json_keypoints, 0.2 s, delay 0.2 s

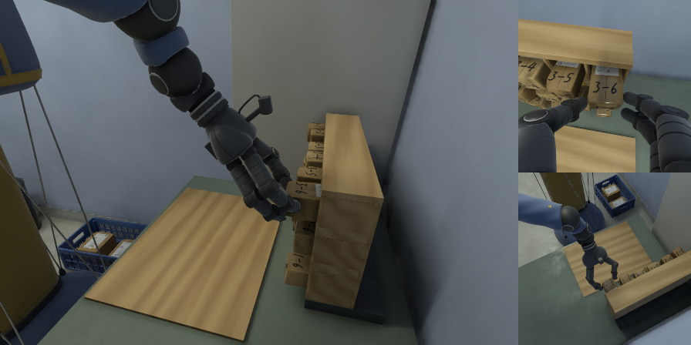R 947 -176 243, 67 3 -75, 4 -100 -1, 58, tips 0 -41 177, 15 40 178, -15 40 178. Base. Camera 972 -593 503, -15 87 -47, 98 18 2
{"arm": {"points": [867.1, -179.7, 332.9, 945.4, -136.6, 243.7, 948.6, -214.7, 243.1], "thumb": [0.0, -40.9, 176.7], "index": [15.2, 39.8, 177.9], "middle": [-15.2, 39.8, 178.1]}, "base": [0.0, 0.0, 0.000]}

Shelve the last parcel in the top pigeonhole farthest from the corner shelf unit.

{"arm": {"points": [837.1, -178.0, 331.8, 915.4, -136.3, 242.5, 918.4, -211.9, 242.0], "thumb": [0.0, -37.4, 176.2], "index": [15.2, 38.0, 177.4], "middle": [-15.2, 37.3, 177.6]}, "base": [0.0, -0.1, 0.000]}
